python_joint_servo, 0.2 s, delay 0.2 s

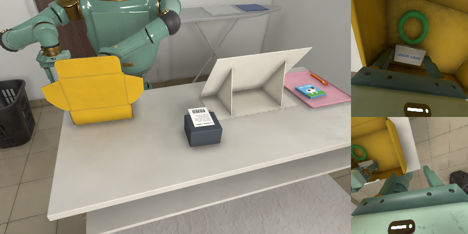R joints 74 51 -55 118 134 -139 109, 450 -246 930, 0 1 -100, 7 -100 0, 71. L joints 103 0 -115 88 115 -77 113, 447 -46 806, 0 0 -100, 7 -100 0, 82. Torso joints 257. Base. Camera 1349 130 1400, -78 9 -62, 11 99 -1
right.servo_j([1.287, 0.895, -0.967, 2.057, 2.331, -2.422, 1.899])
right.gripper.move(0.071)
left.servo_j([1.800, -0.004, -2.005, 1.529, 2.004, -1.345, 1.969])
left.gripper.move(0.082)
torso.move(0.257)
base.move(0.000, 0.000, 0.000)

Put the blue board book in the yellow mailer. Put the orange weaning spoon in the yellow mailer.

left.servo_j([1.913, 0.033, -1.952, 1.594, 2.122, -1.415, 1.986])
